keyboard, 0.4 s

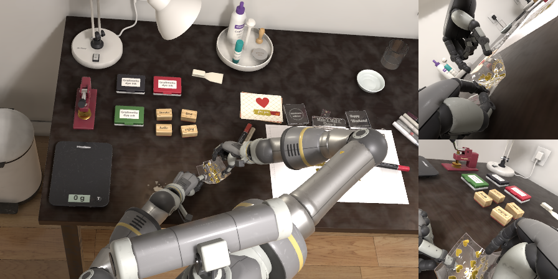R 223 1546 967, -32 93 -19, -51 1 86, 27, tips 13 11 105, 13 66 105, 5 37 62, -8 34 55, -18 33 50. L 151 1613 916, 21 92 32, -50 39 -77, 0, tips 27 -65 80, 24 -92 102, 5 -33 54, -8 -32 50, -18 -32 46. Camera 2360, 10 82 56, 99 -12 0

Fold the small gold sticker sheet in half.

R> f14 k1 j3 x8 thumb 0 5 0 index 0 -4 0 middle 0 0 1 ring 0 0 1 little 1 0 1
